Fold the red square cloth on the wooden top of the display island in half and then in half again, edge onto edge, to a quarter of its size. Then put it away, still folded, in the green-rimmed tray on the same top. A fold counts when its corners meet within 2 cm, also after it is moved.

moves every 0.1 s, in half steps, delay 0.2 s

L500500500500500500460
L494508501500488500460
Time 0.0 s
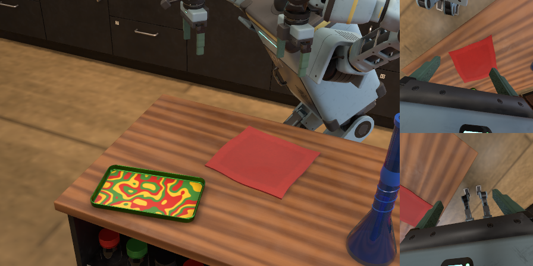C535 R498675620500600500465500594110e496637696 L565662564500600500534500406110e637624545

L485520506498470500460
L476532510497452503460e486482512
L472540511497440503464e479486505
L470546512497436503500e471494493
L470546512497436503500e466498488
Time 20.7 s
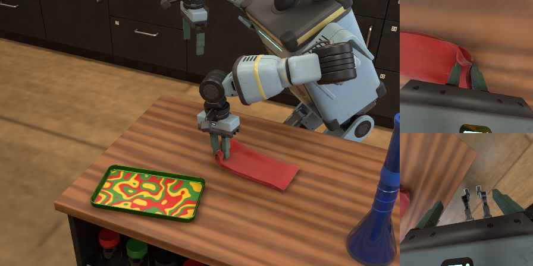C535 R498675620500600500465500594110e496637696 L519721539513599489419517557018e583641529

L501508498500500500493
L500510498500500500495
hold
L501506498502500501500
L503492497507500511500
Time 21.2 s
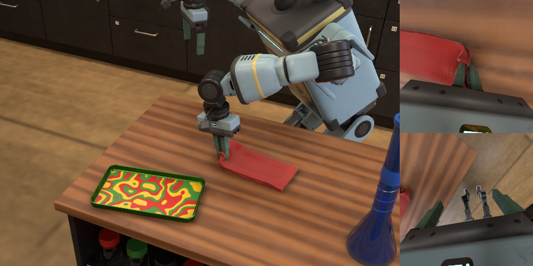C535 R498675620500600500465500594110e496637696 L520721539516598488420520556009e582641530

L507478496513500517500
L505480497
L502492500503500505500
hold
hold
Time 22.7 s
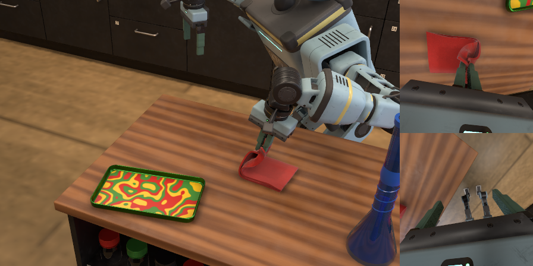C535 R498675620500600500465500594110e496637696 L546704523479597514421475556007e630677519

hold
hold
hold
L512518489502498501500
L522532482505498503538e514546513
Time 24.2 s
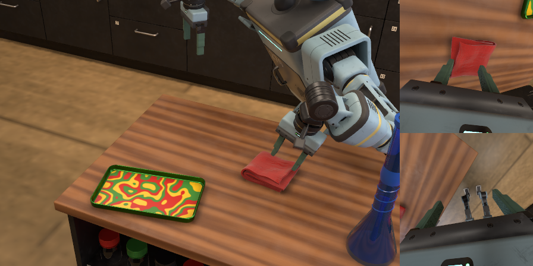C535 R498675620500600500465500594110e496637696 L558708515478596516421472555055e635694522

hold
hold
L512500482496500493495
L525500462490500486500
L535502450487502483500
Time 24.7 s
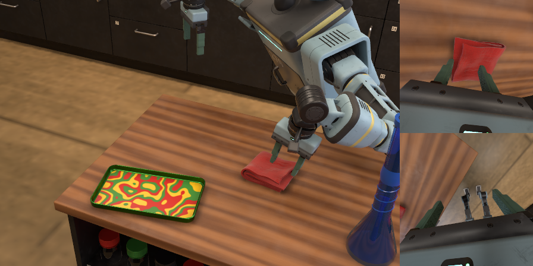C535 R498675620500600500465500594110e496637696 L559712515482598513420478556055e635694521

L538506445485502481500
L534520448485500481500e506488500
L528534456488500485500e511496503
L516542473e509504504
L502538493
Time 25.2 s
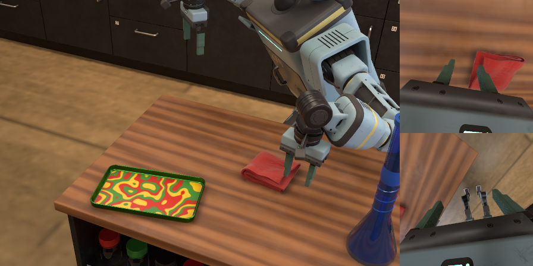C535 R498675620500600500465500594110e496637696 L568715502498600501418498558050e636691521

L493524506
L488508509
L486502510
L486500510
L488500509
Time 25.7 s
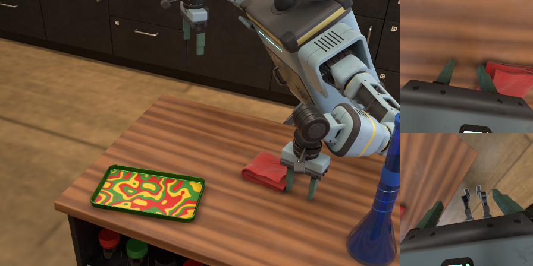C535 R498675620500600500465500594110e496637696 L567721501500600500418500558050e637692522

L491498506
L502494500
L511488493500500500505
L508470498502500501500
L497452511503500505500
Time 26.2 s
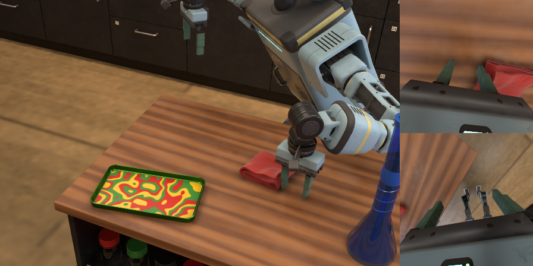C535 R498675620500600500465500594110e496637696 L566720502500600500418500558050e636691521

L478450537510500514500
L464462561516500521500
L462486561518500522500
L469506549515500519500
L484510527509500510500
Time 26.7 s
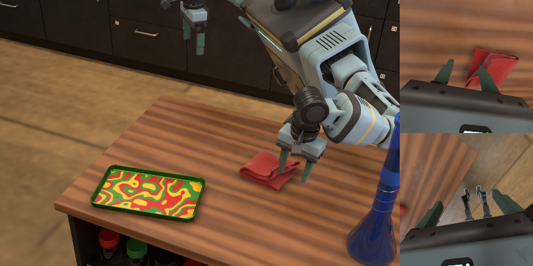C535 R498675620500600500465500594110e496637696 L561710511489599508419486557055e635690521

L494506510
L498502500500500502500
L500500500
hold
hold
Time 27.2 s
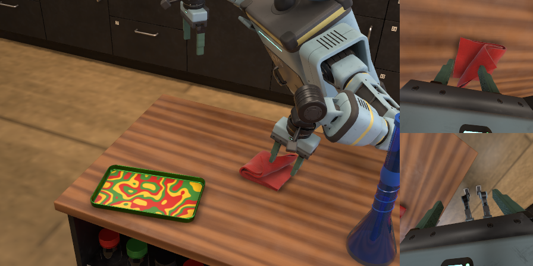C535 R498675620500600500465500594110e496637696 L558712516482598513421478557055e636692521

L501500498
L508498490
L516494481
L526492473
L531490467
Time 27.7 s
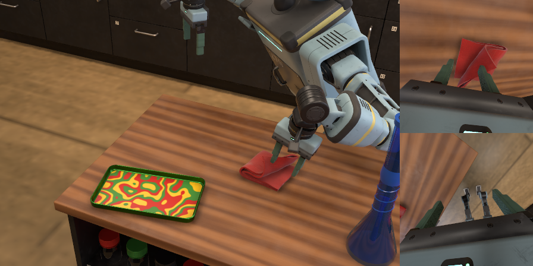C535 R498675620500600500465500594110e496637696 L560711514482597513421478557055e636693522

L532490465e507506504
L529490468e511494503
L520494480500500498500
hold
hold
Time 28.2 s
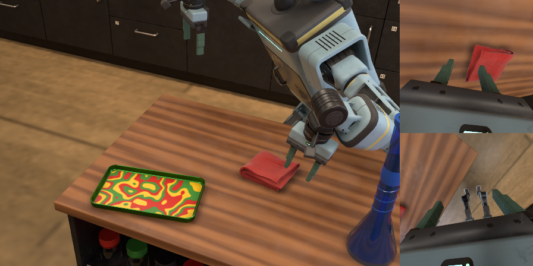C535 R498675620500600500465500594110e496637696 L567709506481597513421477556055e639695523

hold
L488490503495516497488
L475482506490534494500
L460488512487546491500
L452502514487552489500
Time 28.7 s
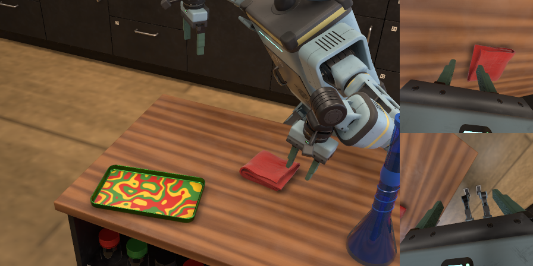C535 R498675620500600500465500594110e496637696 L565706506485598512428481566043e637690521

L450516513487554489500
L454528512487552491500
L468536510488542493500
L481536505493528496500
L492522502498514499500
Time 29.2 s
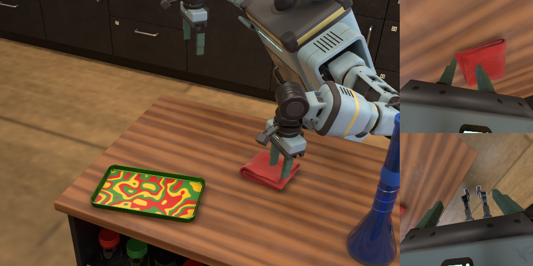C535 R498675620500600500465500594110e496637696 L553711510499600503464496593043e628674518

L498508500
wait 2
L500500500
L500504500
L500508500
L500512500
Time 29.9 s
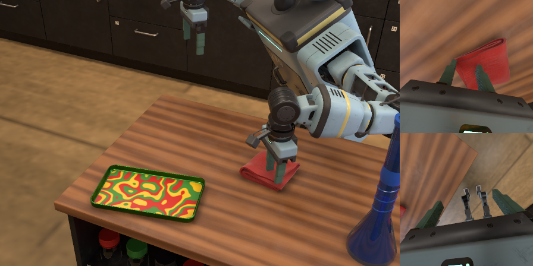C535 R498675620500600500465500594110e496637696 L552714510500600502470498595043e627674518

L500512500
L500512500
L500510500500498502500
L500510500
L500512500
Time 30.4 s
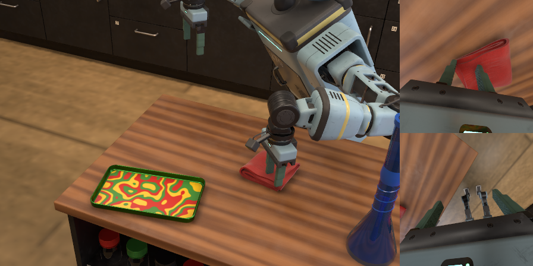C535 R498675620500600500465500594110e496637696 L552717510500600502469498595043e628675518

L500514500
L500514500
L500498500
hold
hold
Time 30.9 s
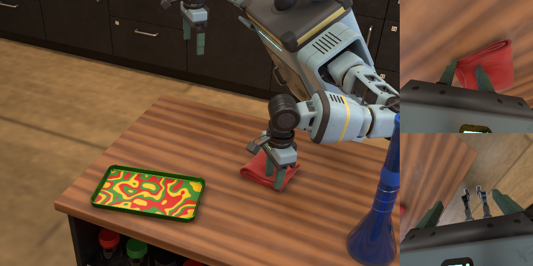C535 R498675620500600500465500594110e496637696 L552719510499600503469497595043e628676518

hold
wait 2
L500504500500500500490
L499506502500500500490
L498506507500500500490
L498504509502500500490
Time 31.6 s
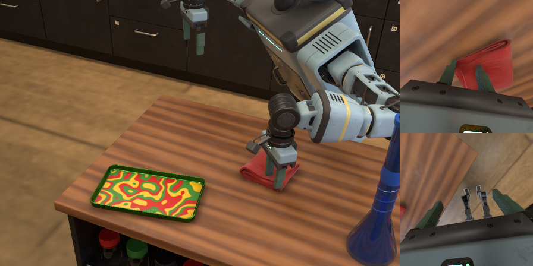C535 R498675620500600500465500594110e496637696 L552719510499600503469497595037e628676518

L497504513502500501490
L497504511502500501490
L498504507502500500490
L499504502502500500492
L498504500500500500493
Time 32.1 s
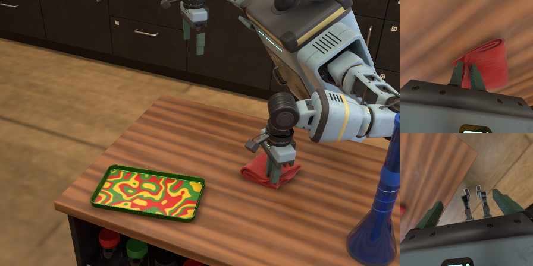C535 R498675620500600500465500594110e496637696 L551719513498600504469495595015e628675518

L500504500500500500500
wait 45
L500502500
L500494500
L500488500
hold
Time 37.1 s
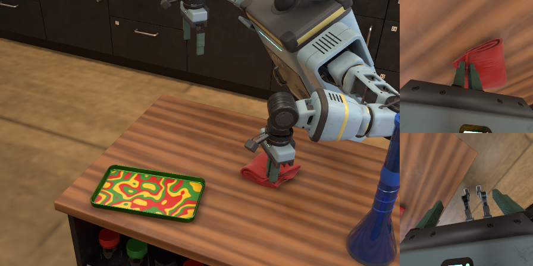C535 R498675620500600500465500594110e496637696 L551719513498600505469495595009e628675518

L500496498
hold
hold
L496502509504496501500
L492502517509494502509
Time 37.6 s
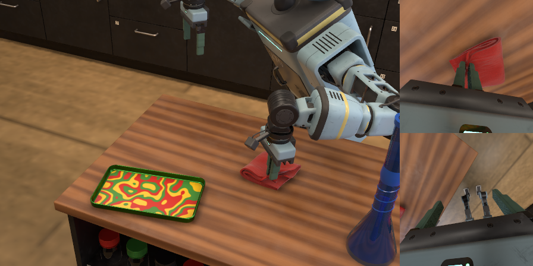C535 R498675620500600500465500594110e496637696 L551717513498600505469495595008e628675518

L493502512509494502500
hold
L500500500500500500500
L500500498500500500523
L502498491500500500500
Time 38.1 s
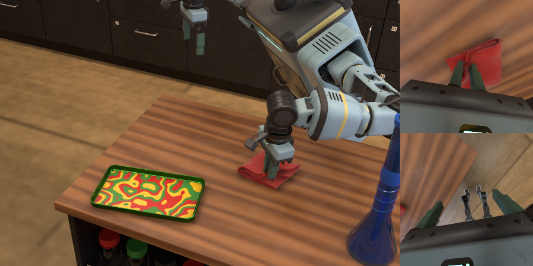C535 R498675620500600500465500594110e496637696 L550717515497599510466490593017e627674518

L506496482500500500517
L510492473
L509490469498500499500
L509486471489500497500
L508482473480500495500
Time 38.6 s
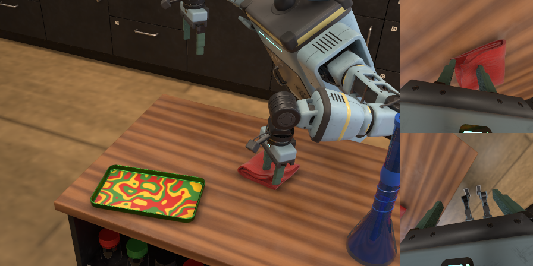C535 R498675620500600500465500594110e496637696 L551716511497599510466490593047e628675518

L506480482484500496500
L503480489495500497497
hold
hold
L500500500
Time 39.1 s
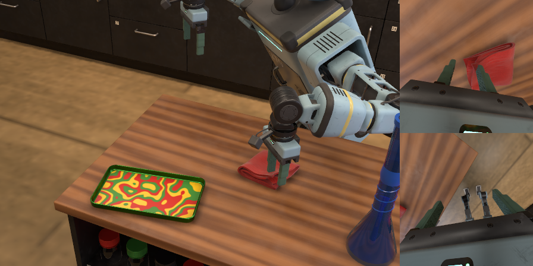C535 R498675620500600500465500594110e496637696 L553711506500600500466500594044e627673518

hold
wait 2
L491502515509502504500
L484504527520502507500
L485508531525500508500
L490512525524500506500
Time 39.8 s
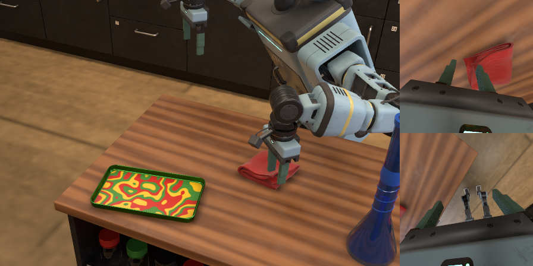C535 R498675620500600500465500594110e496637696 L552711508498600505466495594044e627672518

L494522518516500504500
L497528511
L497522513
L496510516
L497502511
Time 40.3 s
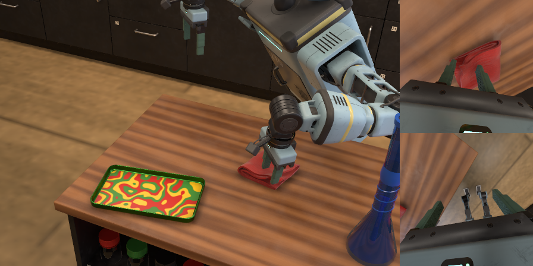C535 R498675620500600500465500594110e496637696 L549716513494598519467481592044e627674518

hold
L500500500
hold
L500500500498500500500
L500500500487500497500
L500502500476500494500
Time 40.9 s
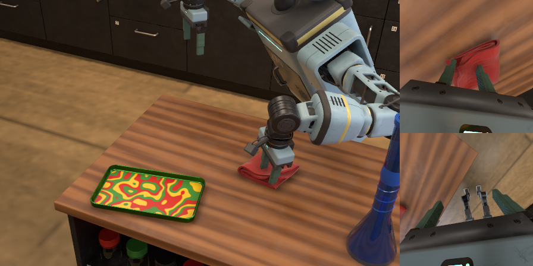C535 R498675620500600500465500594110e496637696 L549717515494598518467481592045e627674518

L500506502482500494500
L500510502493500498500
L500512500
L500512500
L500512500
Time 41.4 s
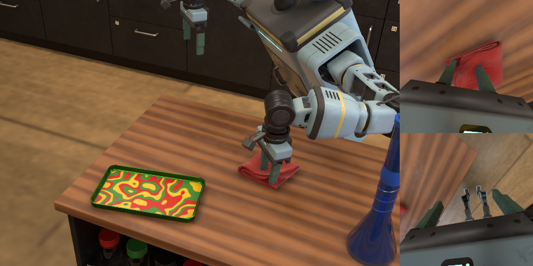C535 R498675620500600500465500594110e496637696 L549718515497600506466493594044e626673518

L500500500
hold
L500500500
hold
hold
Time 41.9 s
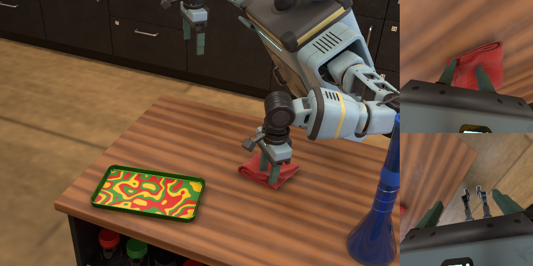C535 R498675620500600500465500594110e496637696 L549719515497600506466493594044e626673518

hold
L501502498500500500506
L503502495500500500512
L502502493
L502502493500500500506
L502504493
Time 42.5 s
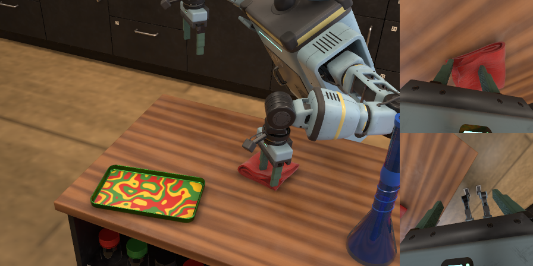C535 R498675620500600500465500594110e496637696 L549719514497600506466493594057e627673518

L502504493
hold
L501500496
L501490496500500500500
L501478496
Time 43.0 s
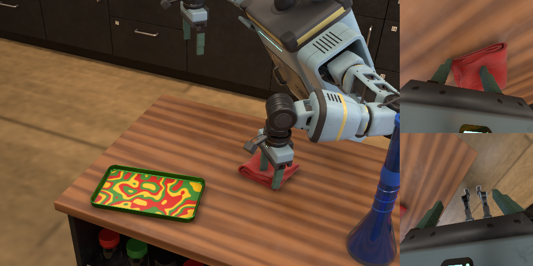C535 R498675620500600500465500594110e496637696 L550719513497600507466493594063e627674518

L502468491498500499500
L503466489493500498500
L502478493
L501492498
hold
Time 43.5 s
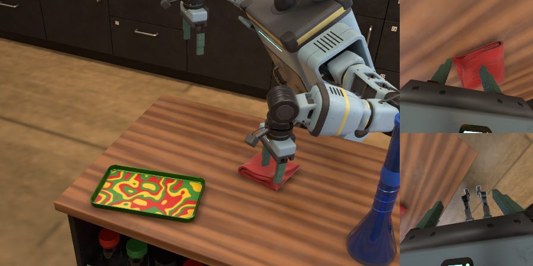C535 R498675620500600500465500594110e496637696 L550712511498600504466496594062e626672518

hold
L499498496513502503460
L500496494526506506500
L501498489535508509500
L501498489542510510500
L503496489544510511500
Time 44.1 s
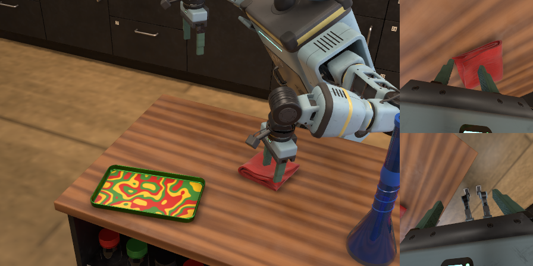C535 R498675620500600500465500594110e496637696 L550711510495599517469483594040e627672518

L503496489544510511500
L503502489544512509500
L502506493542512510500
L500512502533508508500
L498516509522504505500
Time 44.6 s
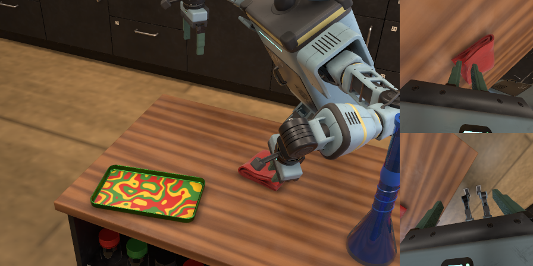C535 R498675620500600500465500594110e496637696 L551711507490585552481447583022e623670518

L498512509511502503500
hold
hold
hold
L499504504
